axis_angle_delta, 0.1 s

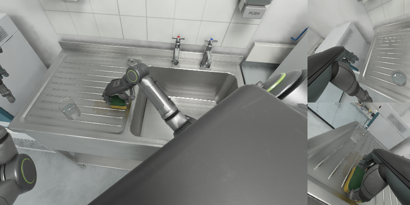R 607 -192 306, 5 0 -100, 68 73 4, 70, tips 19 9 148, 25 97 149, 4 97 149, -15 92 145, -33 92 130. L 704 130 580, 0 0 -100, -100 0 0, 114, tips 18 13 147, 25 -124 148, 5 -124 149, -15 -125 145, -33 -123 122. Camera 112 -46 1001, 45 -35 -82, -61 -79 0

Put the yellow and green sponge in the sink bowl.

right position: 4.4 3.1 -0.1; rotation: -0.33 0.94 0.05 0.4; gripper: 5.5; thumb: -0.1 0.7 0.0; index: 0.0 -0.2 0.0; middle: 0.0 -0.2 0.0; ring: 0.0 -0.3 0.0; little: 0.0 0.0 0.0
left position: 0.1 0.0 -0.1
